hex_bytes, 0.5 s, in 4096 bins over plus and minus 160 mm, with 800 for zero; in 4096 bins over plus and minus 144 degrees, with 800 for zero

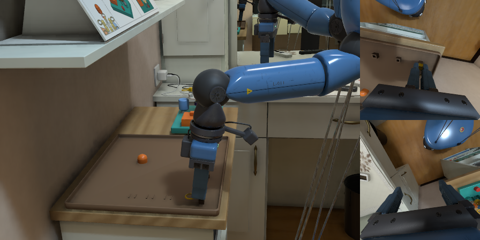R 294 324 1494, 0 100 0, -35 0 -94, 94. L 20 447 786, -14 99 2, -15 0 -99, 11. Base. Camera 481, -2 34 94, 100 5 0

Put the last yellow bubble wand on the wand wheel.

8008008008008008000007565806A47F97FB7DBFFF800800800
